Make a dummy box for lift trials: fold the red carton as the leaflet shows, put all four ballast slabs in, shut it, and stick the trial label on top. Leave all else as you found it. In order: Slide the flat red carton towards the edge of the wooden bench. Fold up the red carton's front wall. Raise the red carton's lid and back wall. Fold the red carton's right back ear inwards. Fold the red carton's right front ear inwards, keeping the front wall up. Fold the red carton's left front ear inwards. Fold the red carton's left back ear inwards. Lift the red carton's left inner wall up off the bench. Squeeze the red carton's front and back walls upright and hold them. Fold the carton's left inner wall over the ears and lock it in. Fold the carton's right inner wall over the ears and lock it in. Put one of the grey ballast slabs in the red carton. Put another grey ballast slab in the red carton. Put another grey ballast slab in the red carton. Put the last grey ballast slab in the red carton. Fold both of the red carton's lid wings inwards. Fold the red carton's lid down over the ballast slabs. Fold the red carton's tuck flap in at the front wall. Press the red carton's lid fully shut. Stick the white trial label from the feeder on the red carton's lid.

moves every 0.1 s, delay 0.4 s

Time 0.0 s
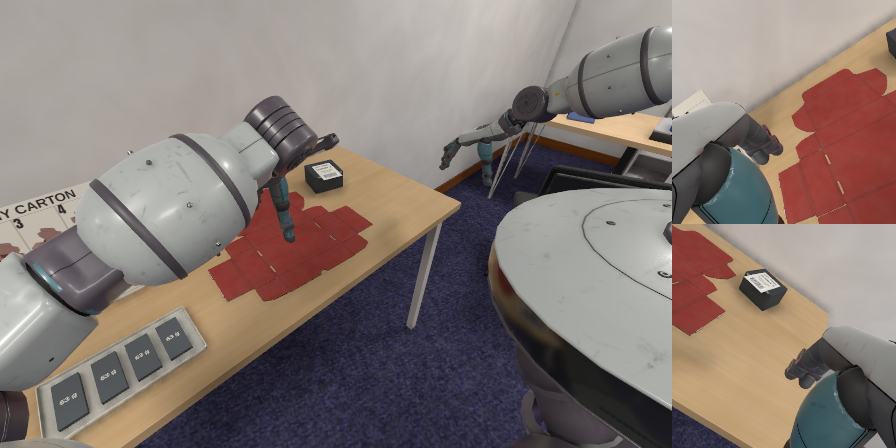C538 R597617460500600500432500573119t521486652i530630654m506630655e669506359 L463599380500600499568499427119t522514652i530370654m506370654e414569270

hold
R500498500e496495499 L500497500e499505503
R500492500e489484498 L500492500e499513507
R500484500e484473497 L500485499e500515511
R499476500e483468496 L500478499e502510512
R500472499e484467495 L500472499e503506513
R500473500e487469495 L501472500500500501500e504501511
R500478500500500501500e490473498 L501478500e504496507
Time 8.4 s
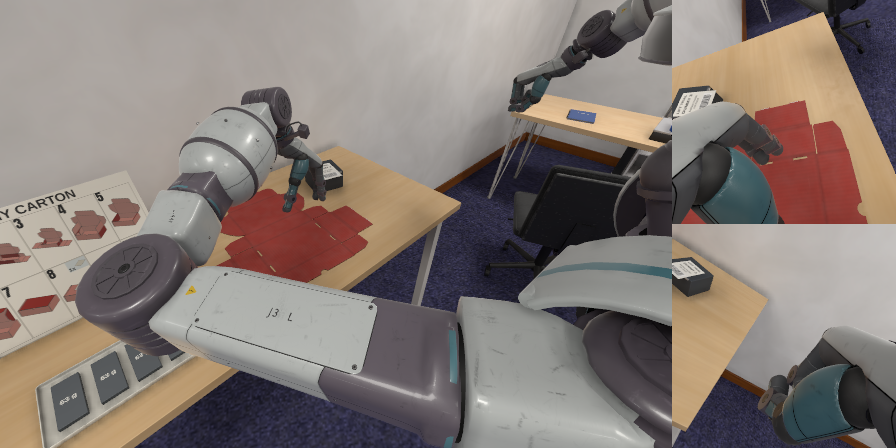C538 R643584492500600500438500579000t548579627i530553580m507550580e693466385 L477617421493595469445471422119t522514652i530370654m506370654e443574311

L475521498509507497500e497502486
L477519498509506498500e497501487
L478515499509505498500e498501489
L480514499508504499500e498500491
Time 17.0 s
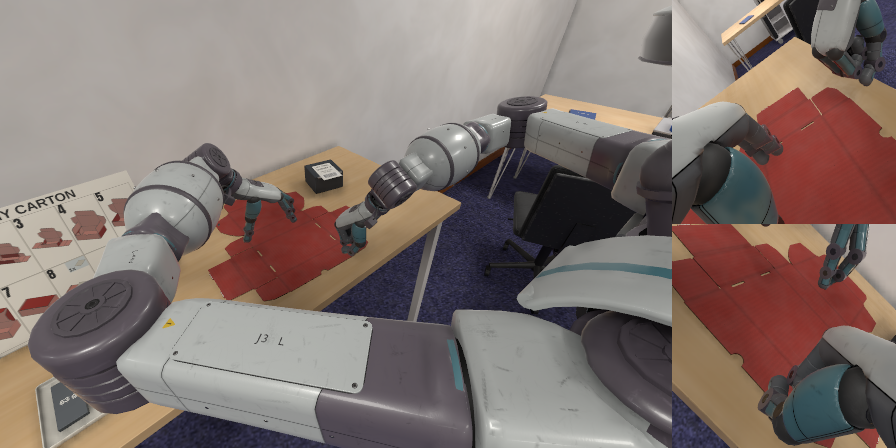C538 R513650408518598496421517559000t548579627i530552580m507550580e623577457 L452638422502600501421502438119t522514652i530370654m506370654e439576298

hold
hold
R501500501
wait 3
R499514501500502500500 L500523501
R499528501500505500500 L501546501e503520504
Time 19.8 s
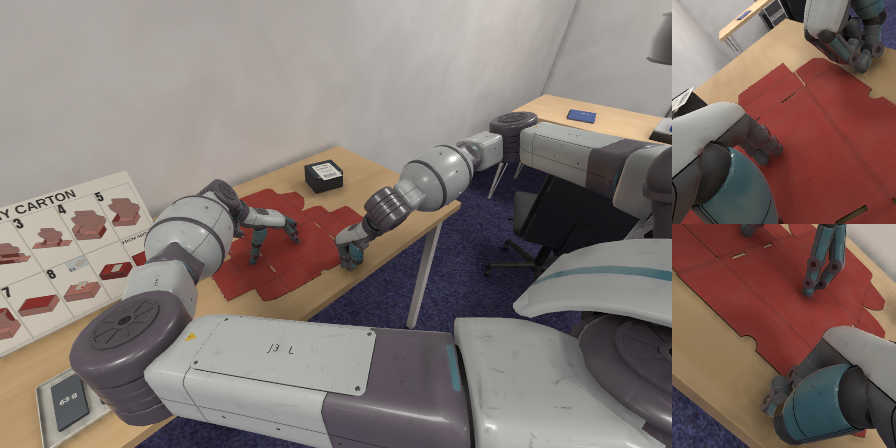C538 R512665408517598495426517566000t547579627i529554580m507550580e620586455 L453660422502600504421504438119t521516651i530370654m506371654e442587300

Lt501493502m499496501
Rt498503498 Lt501492502
R496504506 Lm499495501
R495504507t498504498
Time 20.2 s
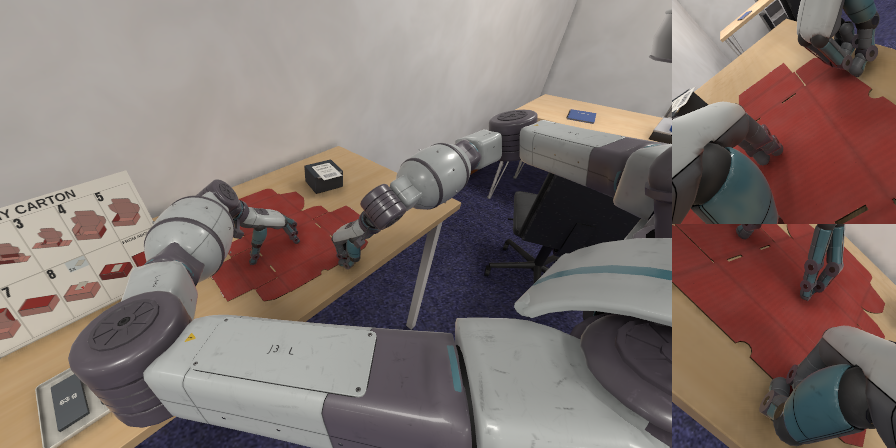C538 R511664410518598495426517566000t546578628i529554580m507550580e619585455 L453660422502600504421504438119t521515651i530370654m506371655e442587299

R495504508t498504497 L500528500t502491503
Rt498506496 Lm499495500
Rt498507495
Rt498508494i500499500 Lt502491502
R496504506t498509494 Lt502491502
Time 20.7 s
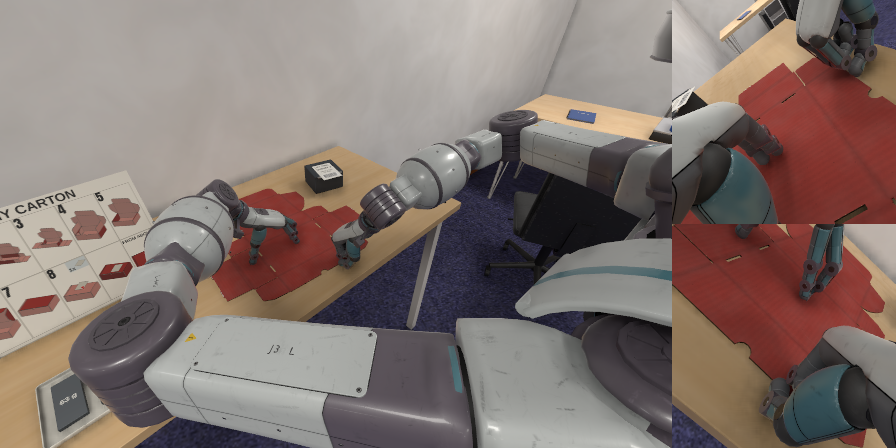C538 R511664410518598495426517566000t546577629i530554580m507550580e619585455 L453660422501600504421504438119t521515651i530370654m506370655e442587300

R495502507500501499500t498509493
R494500508t498510493
R494498509500501500500t498511492 Lt502490503
R494495508501501501500t498512490 Lt502490502
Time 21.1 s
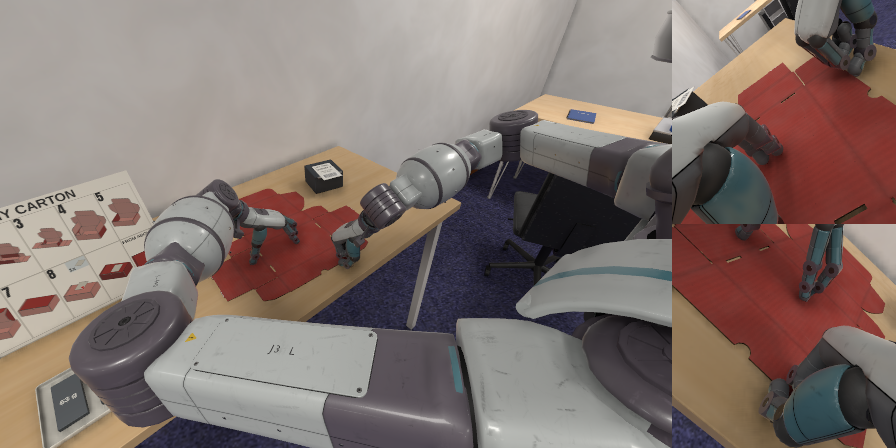C538 R510664410517598495426517565000t546577629i530554580m507550580e619585455 L453660422501600504421503438119t521515652i530370654m506370654e442587300

R494493508502501502500 Lt502492502
R494492507503501503500t498513489 Lt501493501
R493491508504501505500t498514488 Lt501493501
R492490509506501507500t498514487 Lm501495501
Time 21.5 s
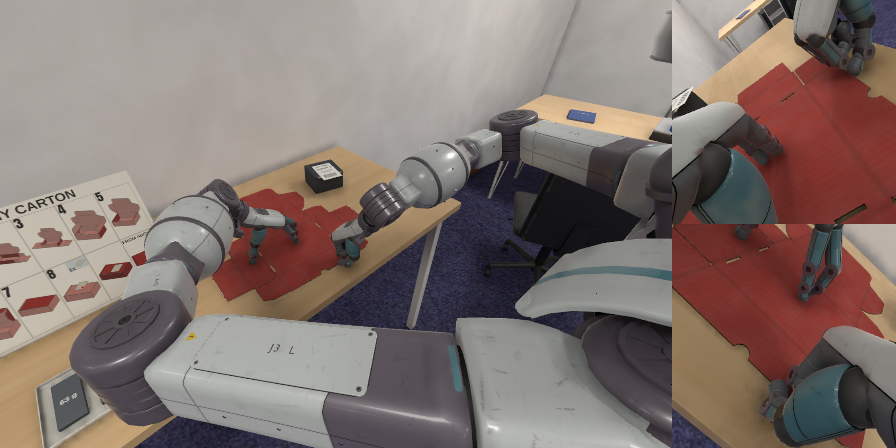C538 R510664410517598495426517565000t546576631i530553580m507550580e619585455 L453660422501600504421503438119t521515651i530370654m506370654e442586300

R490489512508501509500t499511489e504495502
R491491511509500510500t500502498e505497502 Lm501498502
R489492513510500511500t499500500e504500501
R487494516510500511500t500500501e504504500 Lm500499502
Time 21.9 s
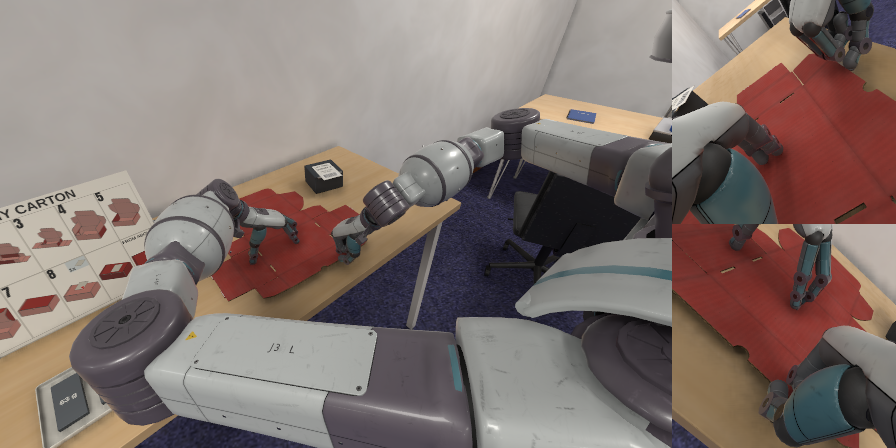C538 R510660411513599499425510566000t546578629i530553580m507550580e620584456 L453660422501600503421503438119t521515651i530370654m505368654e442586300

R485497520509497511500e508502501
R484500523507494509500i500498500e512500502 Lm501499502
R483503524506493507500t499502498e510501501 Lm501500502
R481505524504493506500e509502501
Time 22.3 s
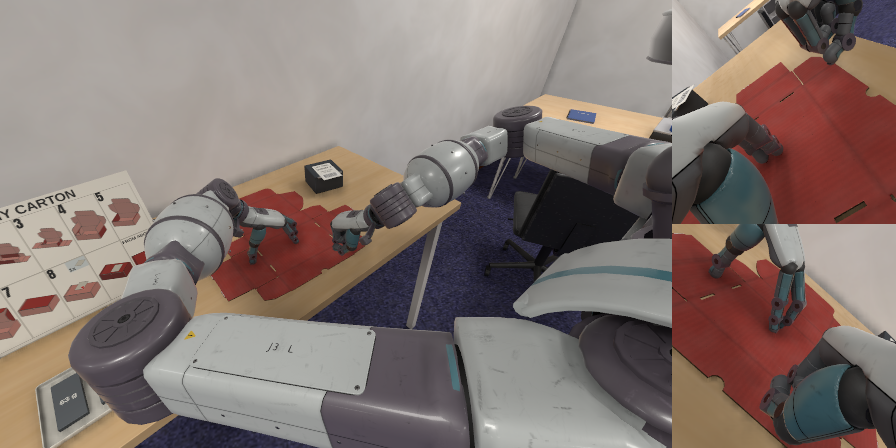C538 R506656415501600510425494566000t547580626i530554579m507550580e622583456 L452660422501600503421502438119t522514651i530370654m506367654e441586300

R482506522503496504500e506503501 Lt500493502
R487505517501498503500e503502500 Lm501500501
R497503504499499500500
R507503491498500498500 Lt499492502m500500501
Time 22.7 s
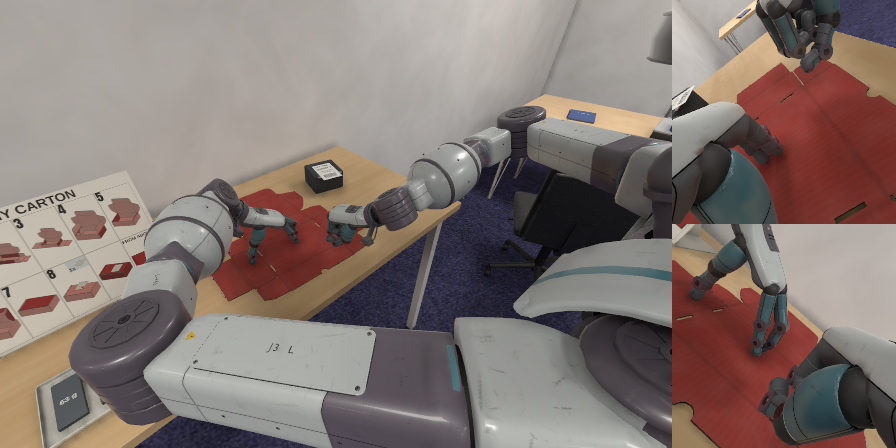C538 R501653423487597521424476561000t547578628i530553580m507550580e625583456 L452660422501600504422503438119t522515651i530370654m506368655e442586300

R513503483497500496500
R515506481497500495500e502498501
R517510480496500494500e500498500
R521514480495500492500e502500500
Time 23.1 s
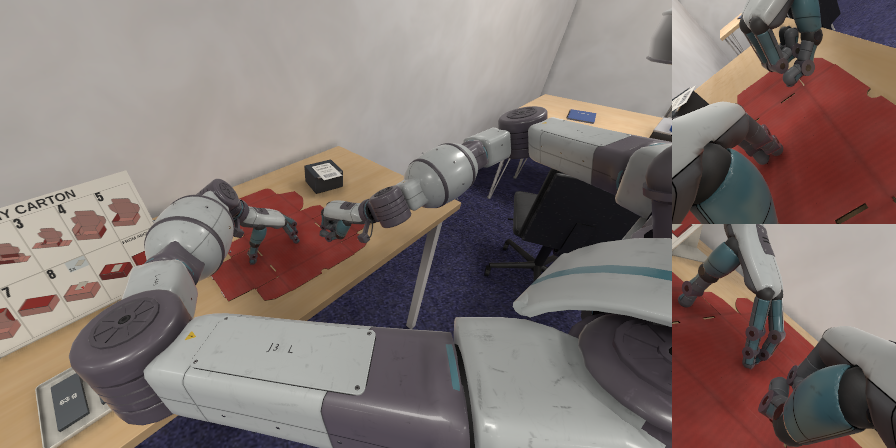C538 R495654430481595524423470556000t547578628i530553580m507550580e626584457 L453660423501600504422503438119t522516650i530370654m506369655e442586300

R532517483494500491500e514501502
R540516488494500492500e524499503 Lm501501502
R529511495
R511505500498500497500
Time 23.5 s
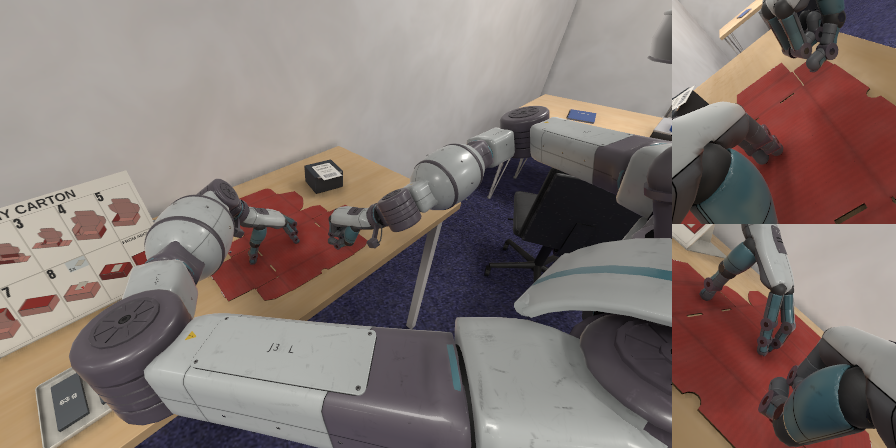C538 R503655421486597520421477557000t547577628i530552580m507550580e627583457 L453660422501600504422503438119t522516651i530370654m505369654e442586300

Lt499493501
R496503503 Lm501502502
Lm501502502
Lt499492502
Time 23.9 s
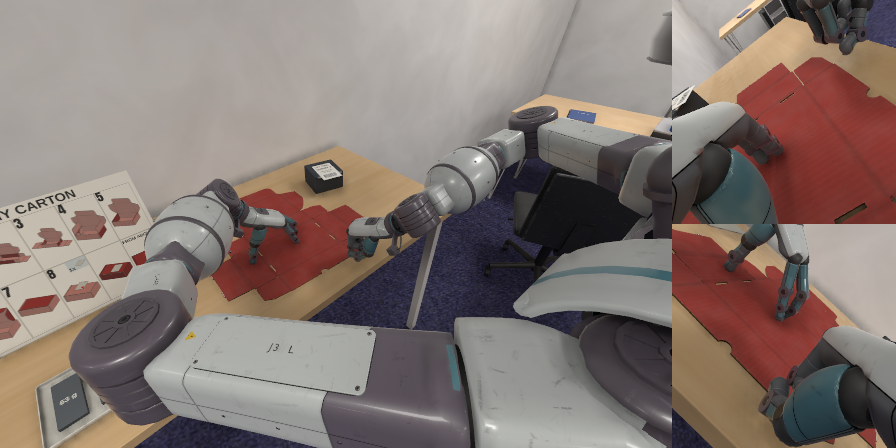C538 R516660414495599514420488558000t547577628i530552580m507550580e634584457 L453660422501600503422503438119t522515651i530370654m505369654e442587300

R497503504 Lm501503502
R496504505
R495505505
Lm501502502
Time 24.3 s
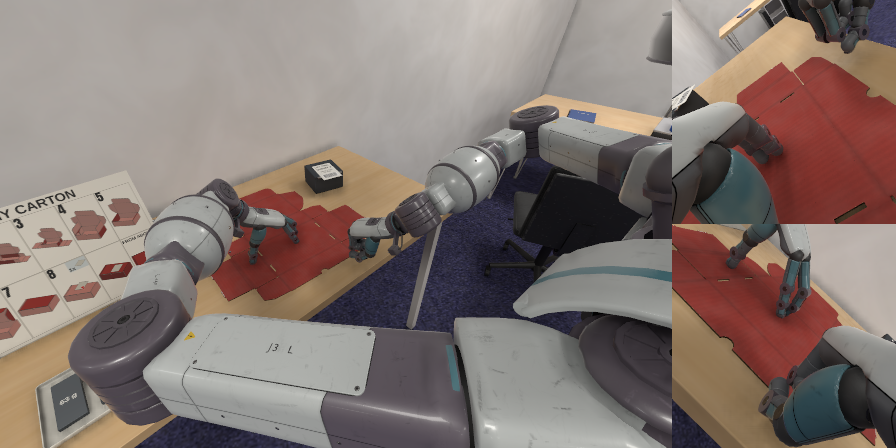C538 R517660414496599513419489558000t547577628i530552580m507550580e634584457 L452660422501600503422503438119t522515651i530370654m506368654e441586300

Lt499491502
Lt499492501
Lt498492501
hold
